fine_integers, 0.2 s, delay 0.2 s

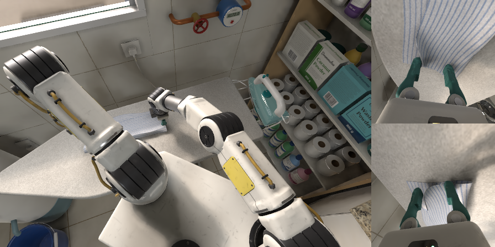R 362 316 905, 12 12 -99, -71 -69 -17, 44. L 150 561 905, 0 0 -100, -72 -70 0, 44. Camera 0 32 1682, 43 20 -88, 42 -91 0
36220,31608,90500,-27468,11596,-1031,4360,14988,56086,90546,28914,-12202,-33,4372

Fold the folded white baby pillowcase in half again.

36231,31771,92088,-27420,11577,-1022,4360,15149,56176,92069,28913,-12202,-32,4372
